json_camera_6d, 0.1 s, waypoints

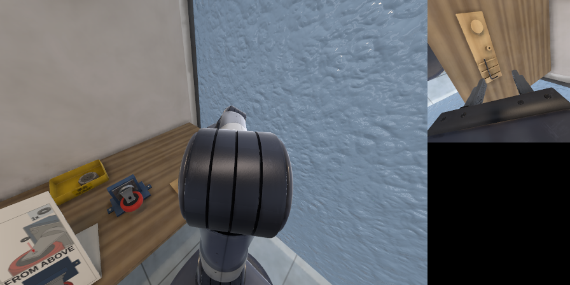R -19 29 643, -37 47 80, -60 -78 18, 60. Base. Camera 585, 0 -79 -61
{"arm": {"position": [-0.019, 0.029, 0.643], "rotation": [-0.710, 0.414, -0.570, -0.601, -0.778, 0.184], "gripper": 0.060}, "base": [0.000, 0.000, 0.000]}

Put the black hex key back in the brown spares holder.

{"done": true}
